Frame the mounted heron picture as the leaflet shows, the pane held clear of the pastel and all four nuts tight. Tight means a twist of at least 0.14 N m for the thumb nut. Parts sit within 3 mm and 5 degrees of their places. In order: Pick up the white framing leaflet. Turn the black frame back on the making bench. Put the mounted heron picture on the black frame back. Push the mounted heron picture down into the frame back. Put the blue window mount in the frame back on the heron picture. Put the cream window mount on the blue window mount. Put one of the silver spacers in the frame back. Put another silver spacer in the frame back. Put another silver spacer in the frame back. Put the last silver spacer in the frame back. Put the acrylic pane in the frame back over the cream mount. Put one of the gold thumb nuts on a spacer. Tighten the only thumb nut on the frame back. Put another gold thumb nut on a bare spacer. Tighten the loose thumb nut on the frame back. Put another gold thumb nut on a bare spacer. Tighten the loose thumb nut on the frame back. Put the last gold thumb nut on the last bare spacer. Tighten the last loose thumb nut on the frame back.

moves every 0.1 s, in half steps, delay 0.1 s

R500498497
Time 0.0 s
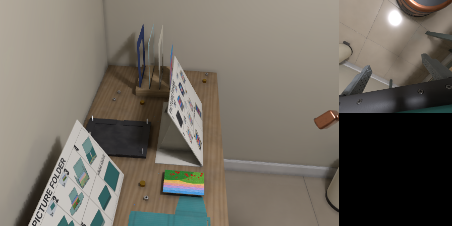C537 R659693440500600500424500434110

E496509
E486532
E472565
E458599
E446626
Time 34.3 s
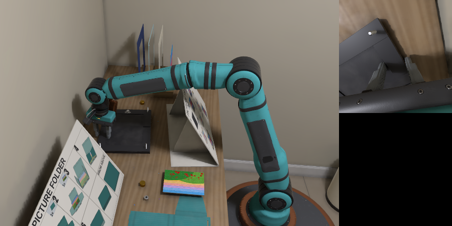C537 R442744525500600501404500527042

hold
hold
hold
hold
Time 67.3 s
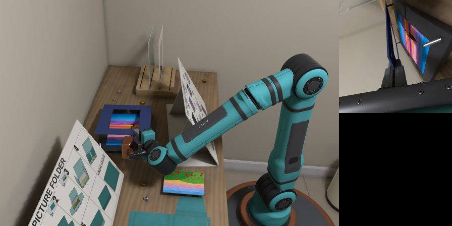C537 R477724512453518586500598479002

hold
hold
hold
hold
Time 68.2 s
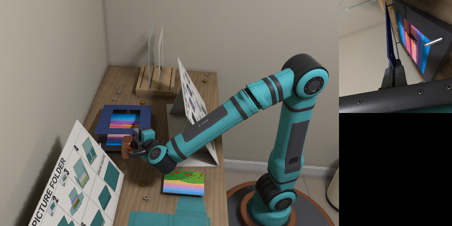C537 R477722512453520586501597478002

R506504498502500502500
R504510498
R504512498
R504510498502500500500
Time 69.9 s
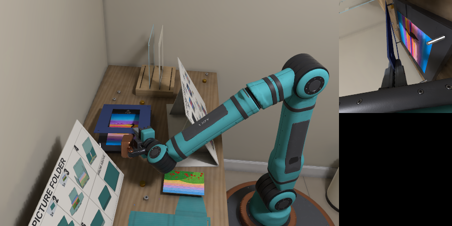C537 R477722512453520586500597478002

R504512498
R502508500
hold
hold
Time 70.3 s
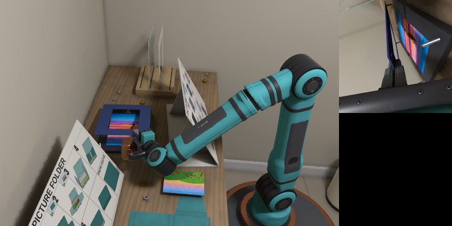C537 R477724512453518586500598480002

hold
R502492500
R502484500
R504478500496500500500
R506478498
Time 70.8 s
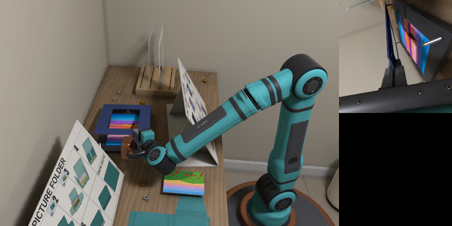C537 R477723512453519586500598479002

R506488498
R504498496
R502506496
R502510496
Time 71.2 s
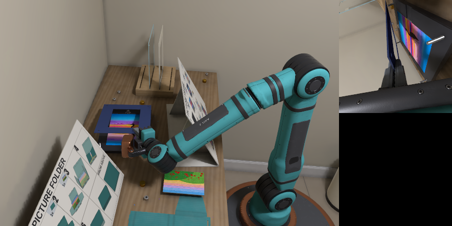C537 R477722512453520586500597478002

R502510498502500500500
R502510498
hold
hold
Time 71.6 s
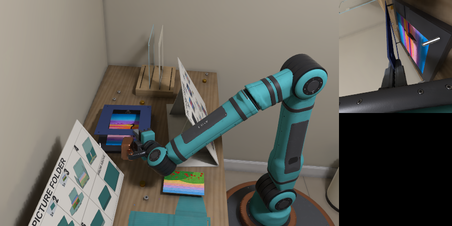C537 R477724511453519586500598479002

hold
hold
R502508498
R502518498502500502500
R502528498
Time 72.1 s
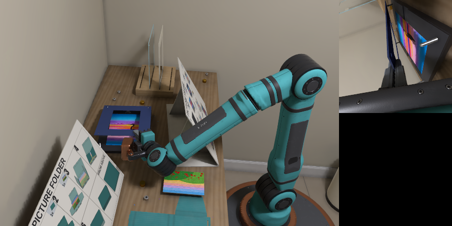C537 R477725511453519586500598479002

R502528498502500500515
R504518498502500500509
R504508498
hold
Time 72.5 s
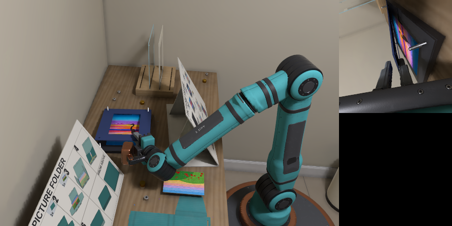C537 R477729511453518587500598480011

R502498500500500500516
hold
hold
hold
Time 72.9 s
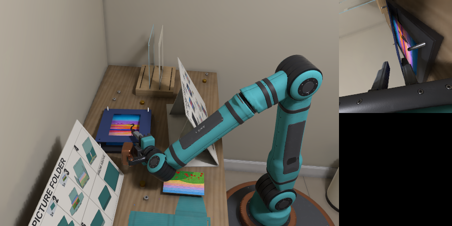C537 R477729511453517587500598481027

R502496500500500500514
R502498498
R504498498500500502513
hold
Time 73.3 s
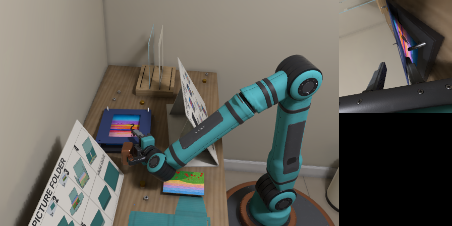C537 R477729511453518587501598480052

R504498498500500500514
hold
R502496498500500500511
hold
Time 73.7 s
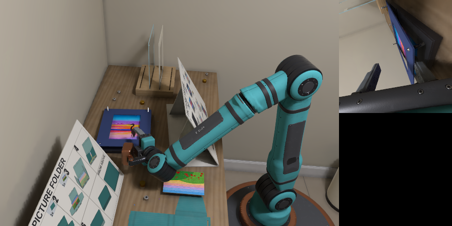C537 R477730511453517587500598480078

R502496498
R504498494
R506498490
R512498482
R516496476
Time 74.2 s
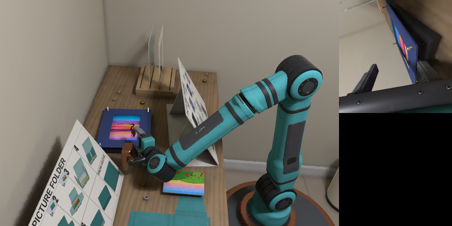C537 R478730510453517587500598480080

R520496470
R520498468
R518498468
R516498474
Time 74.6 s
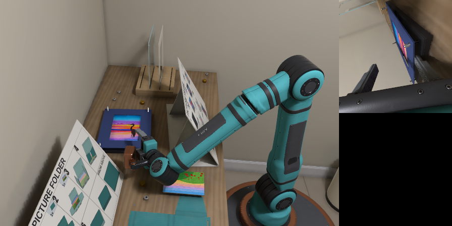C537 R480730506453517587500598481080

hold
hold
hold
hold
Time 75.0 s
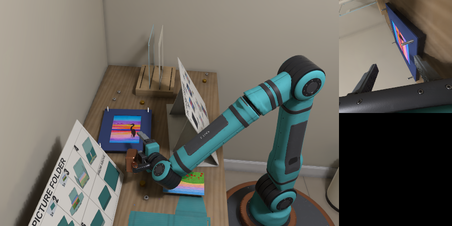C537 R482730502453517587500598481080

R504472496
R506444496498500500496
R508412504494506504500
R510392520490514508492
R513380544482526516500
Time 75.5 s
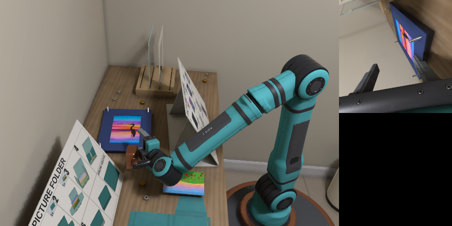C537 R482723502454518587500598479076

R516376563474538522494
R516382580467544527500
R516390592465548529494
R517402602464548532500
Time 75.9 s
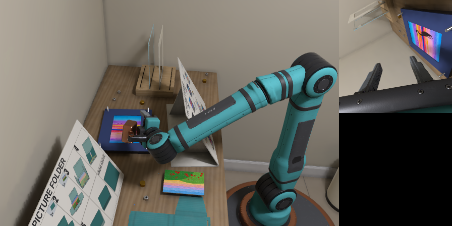C537 R484704511468526591485594468062

R521410611465550532494
R524418620466548534500
R529428627467546535494
R530434632468546536500
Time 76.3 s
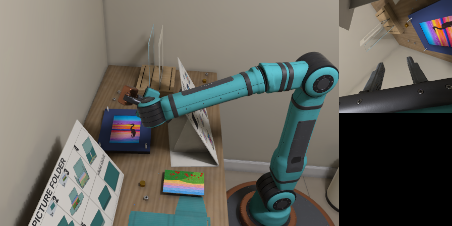C537 R486689528487541590459581458050

R532438632469544537494
R532442633471544536500
R533444636472544536494
R532446636472544537500
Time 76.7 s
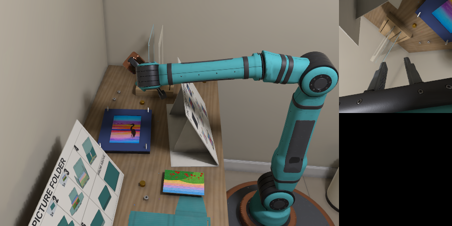C537 R491679550499555583434562458038

R532444637471544536500
R527446636471544537500
R526446639472544536500
R523452640472544537500
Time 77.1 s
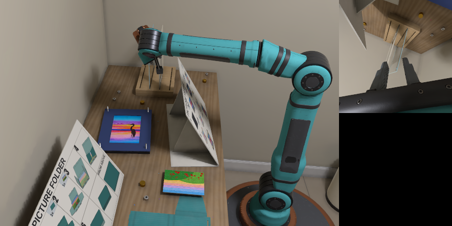C537 R496671572506569572414540469032

R526456642472544536503
R525466640472544536500
R525476637475544534495
R522496626478538529500
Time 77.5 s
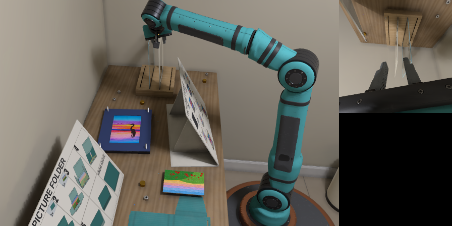C537 R499664595507582557402517487035

R516514609482530523500
R510530580490518514500
R507538554
R505530528
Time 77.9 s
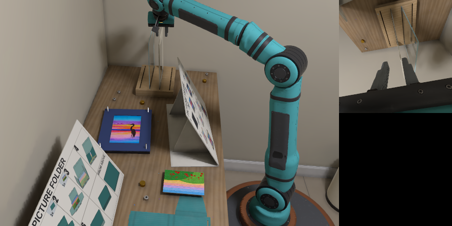C537 R501665614504589546400502505030

R503518512
hold
R502502502
hold
